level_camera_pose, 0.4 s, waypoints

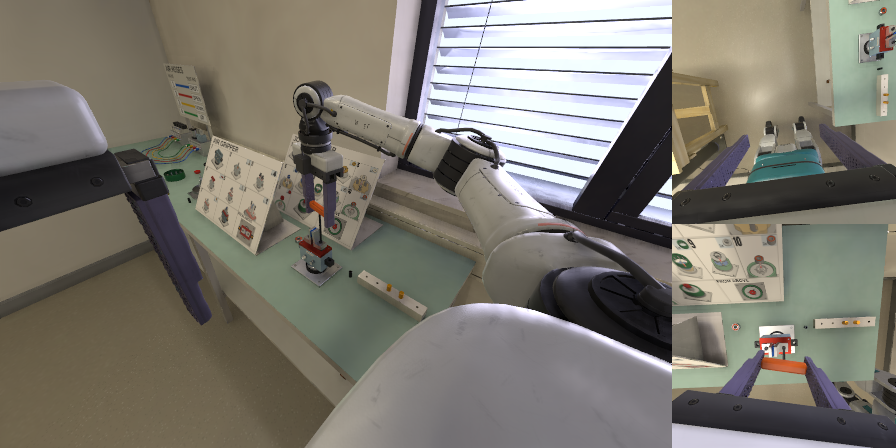R -41 341 527, 1 100 0, 61 0 -79, 71. L -163 179 81, 0 100 0, 64 0 77, 128. Base. Head -50 35. Camera 542, 0 57 82, 100 0 0
R490585382501600500561500421071 L459545270500600500564500577128 B500500500 E500500

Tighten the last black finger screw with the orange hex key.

R490585382500600501600500496061
